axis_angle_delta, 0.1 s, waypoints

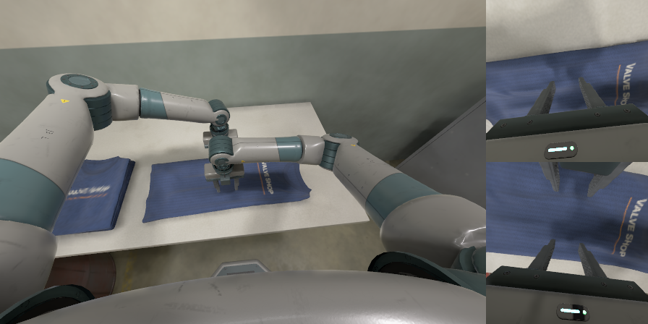R 469 27 892, 6 0 -100, 4 -100 0, 60. L 598 36 893, -7 0 -100, 4 -100 0, 61. Base. Head -5 55. Camera 129 -6 1558, 57 -5 -82, -9 -100 0

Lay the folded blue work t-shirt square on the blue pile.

right position: 0.0 0.2 -0.1; rotation: 0.88 -0.48 -0.04 0.2
left position: 0.0 -0.3 -0.1; rotation: -0.46 -0.86 0.23 0.2
base: 0.1 0.0 0.0
head: -0.1 -0.1
